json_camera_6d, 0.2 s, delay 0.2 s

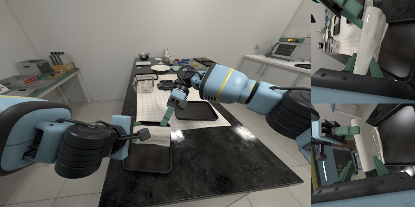R 31 74 386, -46 87 -16, 5 21 98, 58. L -69 101 386, 28 10 96, -6 99 -9, 38. Base. Head 0 35. Camera 409, 0 -82 -57
{"right": {"position": [0.031, 0.074, 0.386], "rotation": [-0.884, -0.444, 0.143, 0.052, 0.212, 0.976], "gripper": 0.058}, "left": {"position": [-0.069, 0.101, 0.386], "rotation": [0.958, 0.036, -0.283, -0.063, 0.994, -0.087], "gripper": 0.038}, "base": [0.000, 0.000, 0.000], "head": [0.001, 0.612]}

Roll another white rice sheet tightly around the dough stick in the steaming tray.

{"right": {"position": [0.029, 0.067, 0.380], "rotation": [-0.911, -0.410, 0.053, 0.074, -0.035, 0.997], "gripper": 0.058}, "left": {"position": [-0.069, 0.096, 0.385], "rotation": [0.961, 0.007, -0.277, -0.074, 0.970, -0.233], "gripper": 0.036}, "base": [0.000, 0.000, 0.000], "head": [0.002, 0.612]}
